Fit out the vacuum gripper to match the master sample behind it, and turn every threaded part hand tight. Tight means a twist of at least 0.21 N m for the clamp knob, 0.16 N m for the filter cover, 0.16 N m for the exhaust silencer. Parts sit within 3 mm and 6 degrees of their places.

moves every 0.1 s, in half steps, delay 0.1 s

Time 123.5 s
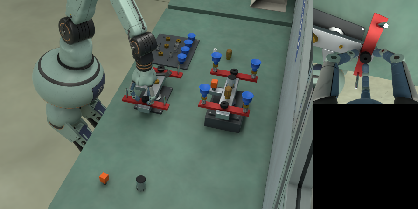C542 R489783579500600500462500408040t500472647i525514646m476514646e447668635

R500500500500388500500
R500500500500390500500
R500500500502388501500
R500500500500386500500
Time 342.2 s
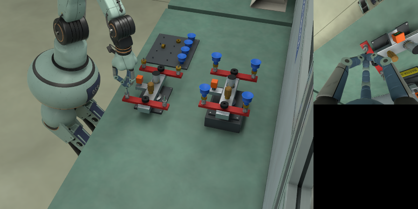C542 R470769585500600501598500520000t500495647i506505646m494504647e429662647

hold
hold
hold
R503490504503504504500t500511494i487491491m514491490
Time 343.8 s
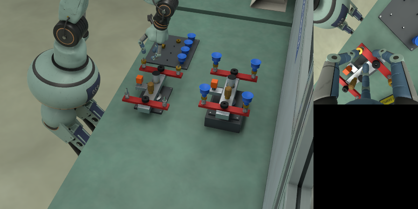C542 R497770642470594515594532488038t500473647i523513646m477513647e443666649

R551528614507520522500
R551532614505520521500
R552534613505518521500
R548538615503518520500
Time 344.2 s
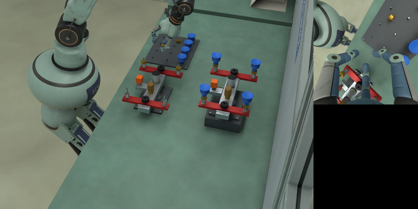C542 R507776668457588522585547476038t500473647i523513646m477513647e461675653

R545542613503516520500
R534540595504514518500
R523536568503514515500
R511528544502512513500
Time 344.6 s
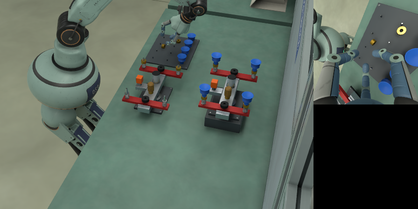C542 R514784689448581527574559468038t500473647i523513646m477513647e475686661

R505522525501510512500
R502514513500508509500
R500508504502504505500
R499504502501502503500
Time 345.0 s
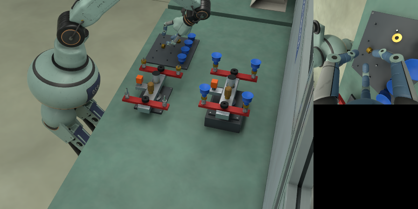C542 R514788693443577530568564464038t500473647i523513646m477513647e479690662

R500502500
hold
hold
R494510503
R487520507
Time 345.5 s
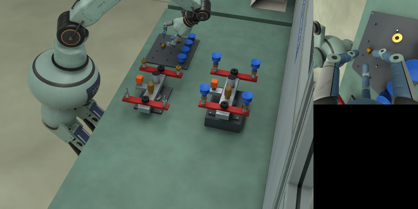C542 R514789693443577530568564464038t500473647i523513646m477513647e479691662

R485524508
R486526509
R486526509500502500500
R486524509
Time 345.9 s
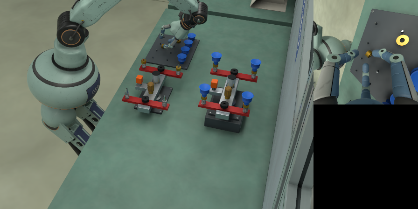C542 R511794695444577531567564463038t500473647i523513646m477513647e480692663

R486522509
R487518507
R494512503
hold
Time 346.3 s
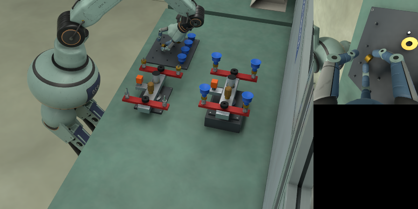C542 R508798696444577531567564463038t500473647i523513646m477513647e480692664

R500502500
hold
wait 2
R500502500t500506500i497498500m504498500
R500504500
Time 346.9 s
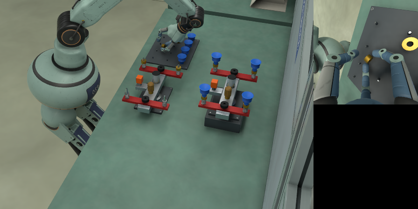C542 R508799696444577531567564463037t500473647i523513646m477513647e480692664

Rt500506500i497498500m504498500
R500502500t500506499i496498500m504498500
R500502500t500505500m504498501
Rt500505500i496499500m504498500
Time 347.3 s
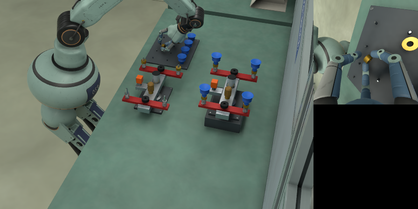C542 R508799696444577531567564463024t500482646i519510646m482510647e481693664

R500502500t500504500i496498500m504498500
Rt500505500i499500501m501500500
Rt500505500i501501500
Rt500505500i501502500
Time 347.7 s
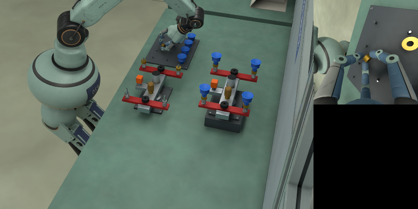C542 R508799696444577531567564463018t500486647i517509647m484508647e481693664

Rt500505500
Rt500502499i495498499m505498498
Rt500506496i488494495m512494494
Rt500509493i482491491m518491490
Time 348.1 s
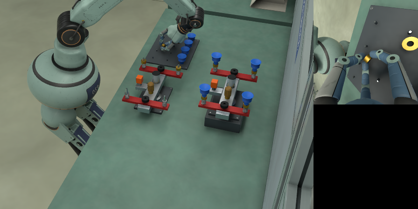C542 R508799696444577531567564463015t500490647i518509646m484508647e481693664

Rt500510494
Rt500508496i483493491m517493491
R500496500t500506497m517494491
R500490500i483495492m518495491
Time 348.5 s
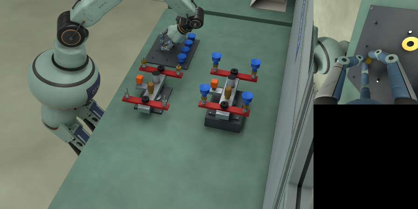C542 R508799696444577531567564463009t500495643i516506645m485505646e481693664

R500484500
R500480500i482496492
R501474498m519496491
R501470498i482497491
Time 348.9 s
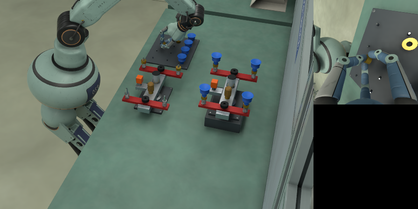C542 R508795696444577531567564463009t500495643i516506645m485505646e479690663

R500472500t500503498i481497491m519497491
R500478500
R500484500t500503499i482497492
R500490500m519497491
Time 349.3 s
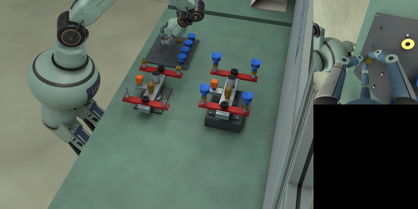C542 R508790696444577531567564463009t500495643i516507645m485506646e477688663

Rt500503499
Ri481497491
Rt500502499m519497491
hold
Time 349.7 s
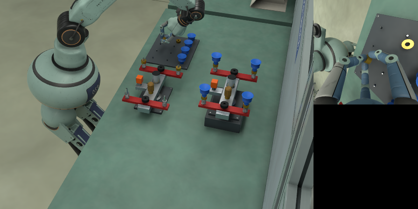C542 R508789696444577531567564463009t500495644i516507646m485506646e476688663

Ri481497491m520498491
R500502500498500495500
R500504500495500488500t500501499
R498504499491500482500
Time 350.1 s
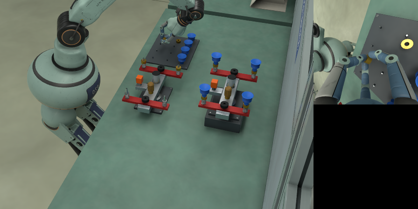C542 R509790696447579530570561462009t500495644i516507646m485507646e475686663

R498504499491500477500m520497490
R497504501489500474500i481498491
R497504501486500470500t500501500m520498490
R497504501484500469500i480498490
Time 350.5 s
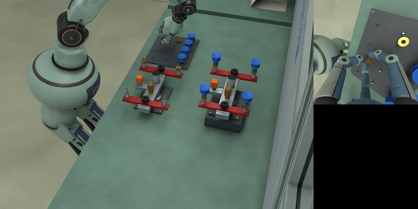C542 R509791696461589524579546458010t500494644i516507646m485506646e469681664

R497504501484500467500
R497504501483500464500t500501500
R496504498483500464500m521498490
R496504498483500464500t500500499
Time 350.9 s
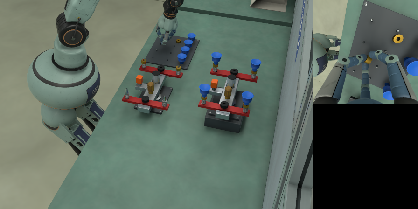C542 R509793695489599511588515454010t500494645i516508645m485507646e456672664

R496506500482500461500
R497506501482500461500
R497506501483500464500
R497506501482500466500t500500501
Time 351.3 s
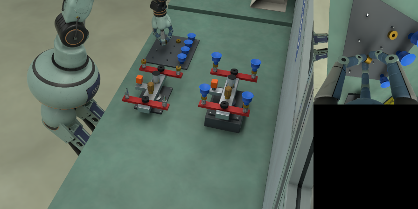C542 R509794695517598498588484454010t500493644i516507645m485507646e448668665

R496506500484500467500
R497506501485500468500t500507496i485493492m516493491
R498506499486500470500t500508495
R500506500488500476500
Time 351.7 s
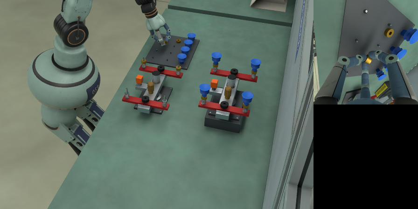C542 R509795694540591487581458458009t500495643i516506645m485505646e447667669

R500506500491500479500t500505497i484495492m517494491
R500506500493500483500
R500506500495500488500
Ri483496492m517495491
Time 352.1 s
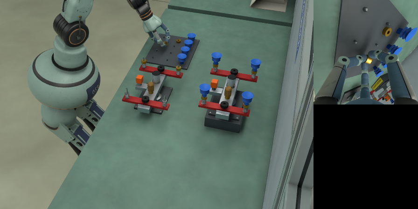C542 R509797694551584482575446461009t500495643i516506645m485505646e448669672

R501502498
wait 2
R500500500m518495491
Rt500504498i483496492
R500502500499500497500
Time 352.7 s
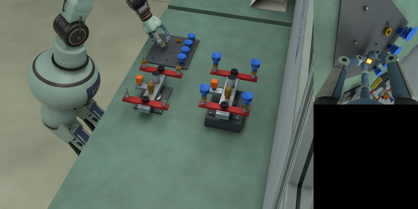C542 R509797694551584482574446461009t500495643i516506645m485505646e449669673

R499504502494502490500
R499506502490502481500i483497492m518496491
R498506504488500476500
R498506504489500474500i482497492
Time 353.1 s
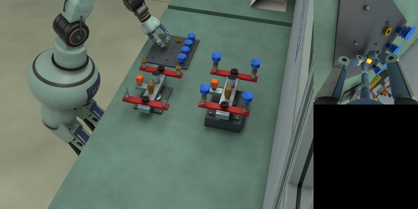C542 R509798694558579478570439463009t500495643i516506645m485505646e450670676

R499508502489502474500
R499508502488502476500
R498506504489500478500
R500502504492500485500
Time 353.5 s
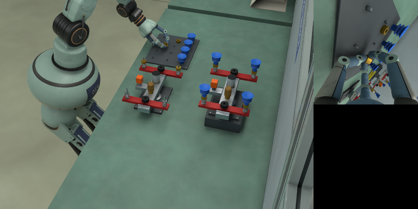C542 R510799694571564472556424468009t500495643i516507645m485505646e455676686

Rm519497491
R502500501498500499500
hold
R500500500t500503498
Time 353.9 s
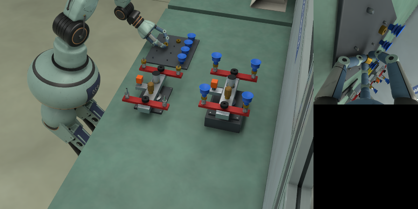C542 R510799695575558469551419471009t500495643i516507645m485506646e457679691

hold
hold
hold
R500494500498498504500
R500486500496494507500
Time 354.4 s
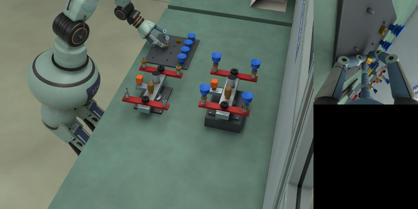C542 R510798695575559470552419472009t500495643i516507645m485506646e456678690

R501480498492490511500t500503499
R501476498487488516500i481497491
R500484500484488518500
R500496500479486518500
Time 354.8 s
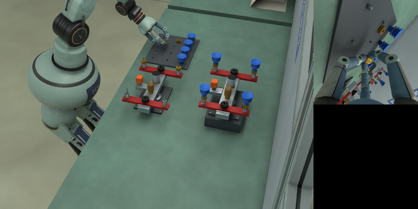C542 R510794695571564470563424484009t500495644i516507645m485506646e452673684

R502500501472482524500i482497491
R503500499465478532500t500502498
R501500498461474536500
R501500498456470540500t500502499
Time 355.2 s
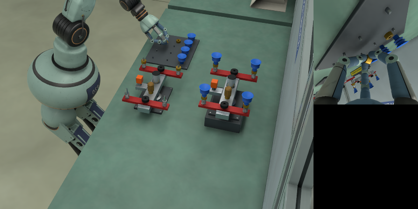C542 R510795695561570464578439514009t500495643i516507645m485505646e452673683

R500500500454464548500m520498490
R502500501454460553500
R502500501456458554500
R500502500456458558500
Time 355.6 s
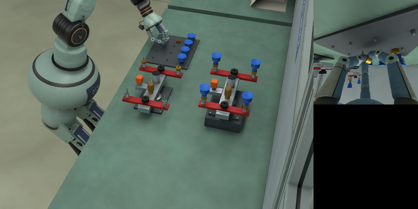C542 R509795694545576454583483553009t500495644i516507645m485506646e454674684

R503502499460456560500
R503502499462456564500
R503500499468458562500
R502502501472458562500t500501499
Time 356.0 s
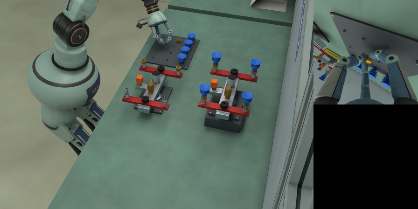C542 R509795694526578443557535574009t500495644i516507645m485506646e459678687

R500502500477460558500
R501500498479466552500
R501500498482470547500i481497491
R503502499488474541500
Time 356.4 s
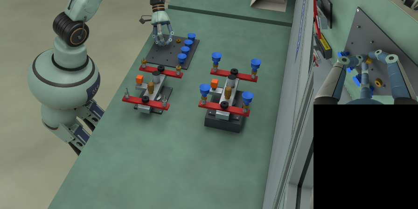C542 R508795693511575435516563576009t500495644i516507645m485506646e463683690

R503502499493482530500
R501502498494490520500
R499500497495494509500t500501500
R498502499499498502500
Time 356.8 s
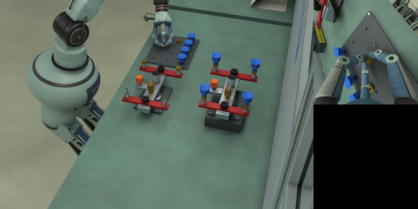C542 R509796693505573432498568573009t500495644i516507645m485506646e466686692

R498506499
R500512500
R502512501
R500510500
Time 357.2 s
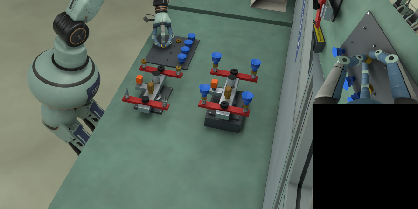C542 R508797693505573432497568573009t500494644i516507645m485506646e466686692

R500506500
R500504500
Rm521498490
hold
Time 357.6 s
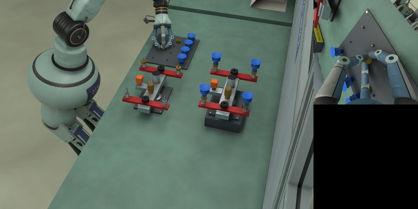C542 R508799693505573432498568573009t500494644i516507645m485506646e467687693

hold
Rt500501500i490498496m510498496
Rt500499500i499500500m500499500
Rt500498500i502501500m498501500
Rt500496500i503502500m497502500
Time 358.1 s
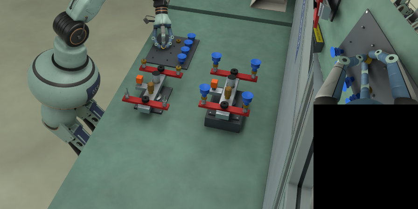C542 R508799693505573432498568573012t500493644i517507646m483506646e467687693

Rt500485501i509506500m492507500
Rt500484502i510508501m491508500
Rt500486502i506505501m495505500
Rt500493501i499501500m499502500
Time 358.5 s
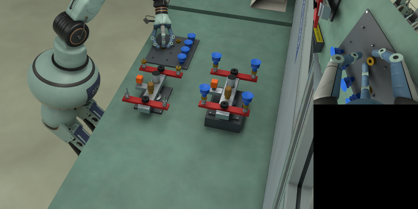C542 R508799693505573432498568573036t500478646i525513646m476513646e467687693

R500498500i497500500m502500500
Rt500498500
R500492500
R500486500
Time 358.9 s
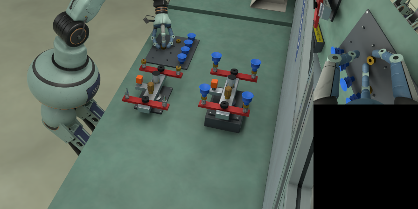C542 R508798693505573432498568573035t500475646i523513646m477513646e467687693

R500482500
R499482502502500501500
R498486504508498502500
R499492502516496504500
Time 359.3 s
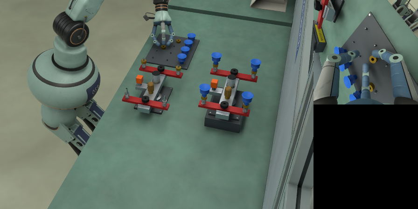C542 R508794693505575434497566575035t500474646i522513646m478513646e464684690

R500496500525496504500
R500496500531496505500
R500496500537494506500
R501496498542492506500
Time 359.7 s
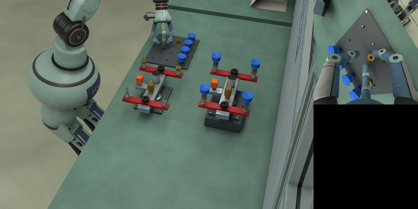C542 R508794694504588454491547588035t500474646i522513646m478513646e460677681

R499496497542492506500
R499496497542492506500
R499496497540492505500
R498496499537492503500
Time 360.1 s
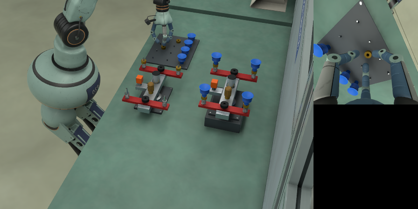C542 R508793694501599484483516597035t500474646i522513646m478513646e454671670

R500498500528494503500
R500498500520496501500
R501498503511498501500
hold
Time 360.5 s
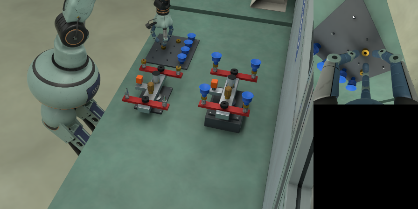C542 R508793695500600499480501598035t500474646i522513646m478513646e452670666

R499498502
hold
hold
hold
R503510499
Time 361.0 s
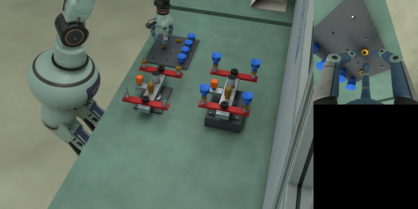C542 R508792695500600499480501598035t500474646i522513646m478513646e452670666

R504518497
R504520497503500499500
R501522498
R500522500500500500500
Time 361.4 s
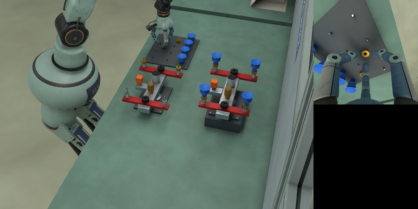C542 R508796695500600500480500598035t500474646i522513646m478513646e455671667

R500520500
R500514500
hold
R500502500
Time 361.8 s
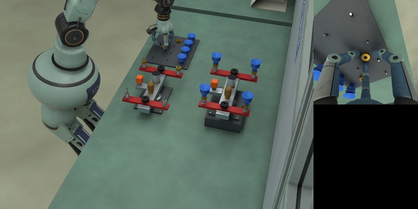C542 R508800695500600500480500598035t500474646i522513646m478513646e457673668

hold
R500500500
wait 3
R498502499t500504500i497498500m503498500
hold
Rt500504500m504498500
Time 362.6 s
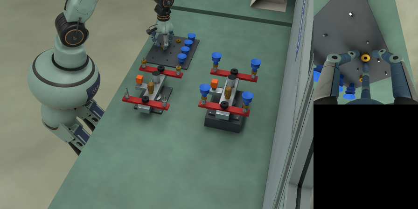C542 R508800695500600500480500598034t500475646i522513646m478513646e457673668

Rt500504500i497498500m504498500
R500502500t500504500i497498500
Rt500504500m504498500
Rt500504500i497498500m504498500
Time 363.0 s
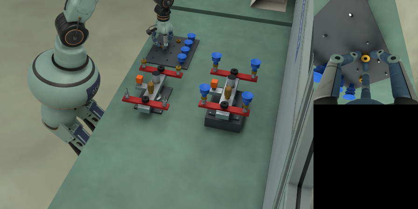C542 R508801695500600500480500598023t500481646i518510646m483510646e457673668

Rt500504500i497498500m504498500
Rt500504500m504498500
Rt500499500i497498500m499500500
R500496500t500503499i497498499m504497498
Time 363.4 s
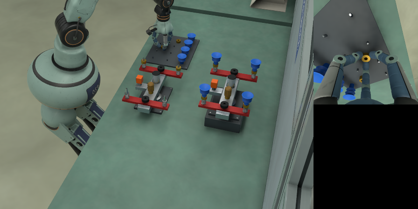C542 R508800695500600500480500598018t500484647i516509646m485509647e457673668

R501490498t500508496i491495495m510493494
R498476495t500514493i486492491m517490490
R496462487i485492491
R489450465
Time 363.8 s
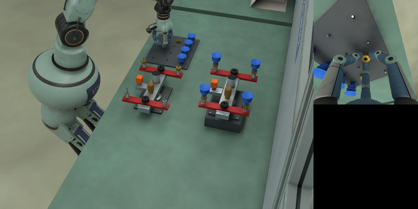C542 R508795693500600500480500598015t500485646i514508645m486508646e453670666

R482444443i487493493
R474442424
R470444410
R468448402
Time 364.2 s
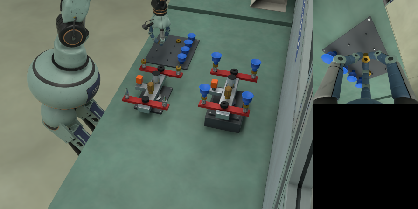C542 R503783677500600501480499598015t500485646i514508645m486508646e439664657

R466452397
R466458397
R466462397
R462464395
